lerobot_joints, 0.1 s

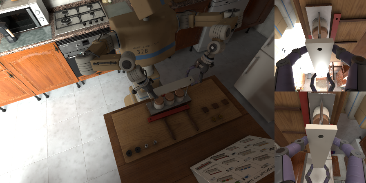R joints 113 31 -93 100 -69 27 -12, 400 -108 212, 0 42 -91, -100 0 -1, 47, tips 0 -32 145, 0 32 146. L joints 113 34 -93 101 -70 28 -14, 400 128 212, 0 -42 -91, 100 0 0, 47, tips 0 31 145, 0 -32 146. Torso joints 526. Base. Camera 860 -330 963, -55 14 -82, 35 94 -7
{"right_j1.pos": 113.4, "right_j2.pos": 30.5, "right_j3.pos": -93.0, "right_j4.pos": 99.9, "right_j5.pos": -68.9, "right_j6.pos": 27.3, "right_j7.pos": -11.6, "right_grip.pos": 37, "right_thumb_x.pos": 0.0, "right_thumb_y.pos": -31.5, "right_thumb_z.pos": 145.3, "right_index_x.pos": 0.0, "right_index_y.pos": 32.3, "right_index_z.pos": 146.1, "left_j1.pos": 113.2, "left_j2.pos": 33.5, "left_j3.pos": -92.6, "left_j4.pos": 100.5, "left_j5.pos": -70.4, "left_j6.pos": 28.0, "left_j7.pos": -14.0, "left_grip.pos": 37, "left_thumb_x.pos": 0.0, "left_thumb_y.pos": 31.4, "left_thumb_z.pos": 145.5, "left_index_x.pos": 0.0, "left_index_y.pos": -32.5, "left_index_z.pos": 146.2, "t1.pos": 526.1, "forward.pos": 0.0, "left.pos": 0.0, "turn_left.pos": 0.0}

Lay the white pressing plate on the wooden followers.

{"right_j1.pos": 112.7, "right_j2.pos": 30.7, "right_j3.pos": -93.1, "right_j4.pos": 100.3, "right_j5.pos": -68.7, "right_j6.pos": 26.9, "right_j7.pos": -11.7, "right_grip.pos": 26, "right_thumb_x.pos": 0.0, "right_thumb_y.pos": -4.9, "right_thumb_z.pos": 136.4, "right_index_x.pos": 0.0, "right_index_y.pos": -6.7, "right_index_z.pos": 131.1, "left_j1.pos": 112.5, "left_j2.pos": 33.8, "left_j3.pos": -92.7, "left_j4.pos": 101.1, "left_j5.pos": -70.1, "left_j6.pos": 27.4, "left_j7.pos": -13.8, "left_grip.pos": 26, "left_thumb_x.pos": 0.0, "left_thumb_y.pos": 4.7, "left_thumb_z.pos": 136.5, "left_index_x.pos": 0.0, "left_index_y.pos": 6.3, "left_index_z.pos": 131.2, "t1.pos": 526.1, "forward.pos": 0.0, "left.pos": 0.1, "turn_left.pos": 0.0}
